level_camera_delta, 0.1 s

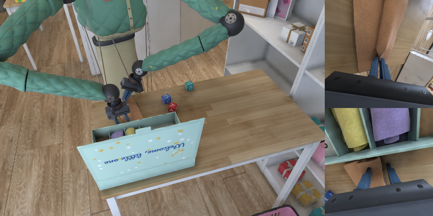R -242 944 904, 14 99 4, -95 15 -27, 41. L -252 934 1084, -50 86 -14, -82 -52 -23, 6. Base. Camera 962, -3 68 73, 100 4 0

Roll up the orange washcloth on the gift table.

R499503500500500501499 L498503499505500481499
